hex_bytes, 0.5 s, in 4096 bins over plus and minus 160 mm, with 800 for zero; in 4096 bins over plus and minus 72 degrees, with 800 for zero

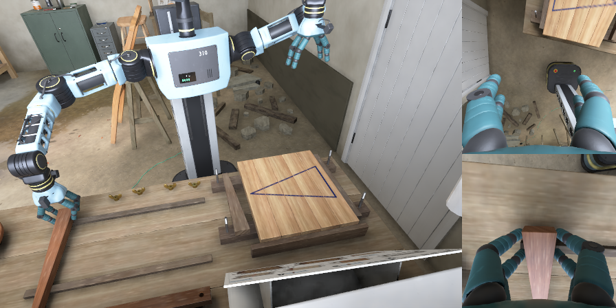R -588 643 531, -1 100 0, 97 1 26, 45, tips 19 -29 131, 19 32 132, -19 29 132, -19 -28 131. L 249 304 888, 0 100 0, -93 0 -36, 112, tips 19 66 131, 19 -66 131, -19 -66 131, -19 66 131. Base. Camera 676, -4 62 78, 100 6 0

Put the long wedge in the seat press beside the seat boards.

8067F4725800800800C3C80092977C80062D6FD800664705800999713800800800800800800000800800800800800800800800800800800800800800800
